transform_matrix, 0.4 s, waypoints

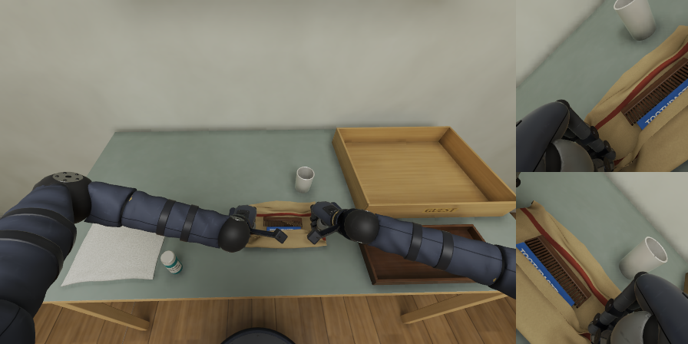R 454 -180 41, 1 0 -100, 96 30 1, 0, tips 12 42 125, 21 49 125, 4 51 126, -13 51 121, -28 53 109. L 444 26 43, 2 0 -100, -99 11 -2, 0, tips 14 -42 125, 21 -50 126, 4 -51 125, -12 -52 122, -27 -53 109. Base. Head 0 49. Camera 128 0 674, 66 0 -75, 0 -100 0
right matrix: -0.296 0.955 0.014 0.454 0.955 0.296 0.005 -0.180 0.001 0.015 -1.000 0.041; gripper: 0.000; thumb: 0.012 0.042 0.125; index: 0.021 0.049 0.125; middle: 0.004 0.051 0.126; ring: -0.013 0.051 0.121; little: -0.028 0.053 0.109
left matrix: -0.115 -0.993 0.016 0.444 -0.993 0.115 -0.002 0.026 0.000 -0.016 -1.000 0.043; gripper: 0.000; thumb: 0.014 -0.042 0.125; index: 0.021 -0.050 0.126; middle: 0.004 -0.051 0.125; ring: -0.012 -0.052 0.122; little: -0.027 -0.053 0.109
base: 0.000 0.000 0.000
head: -0.001 0.850

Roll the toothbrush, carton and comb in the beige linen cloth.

right matrix: -0.248 0.969 0.000 0.454 0.969 0.248 0.007 -0.177 0.007 0.001 -1.000 0.037; gripper: 0.013; thumb: 0.015 0.032 0.125; index: 0.021 0.061 0.127; middle: 0.004 0.060 0.125; ring: -0.013 0.061 0.121; little: -0.028 0.064 0.109
left matrix: -0.092 -0.996 0.001 0.445 -0.996 0.092 -0.002 0.023 0.002 -0.001 -1.000 0.037; gripper: 0.015; thumb: 0.015 -0.031 0.124; index: 0.021 -0.064 0.126; middle: 0.004 -0.062 0.125; ring: -0.012 -0.060 0.122; little: -0.028 -0.064 0.109
base: 0.000 0.000 0.001
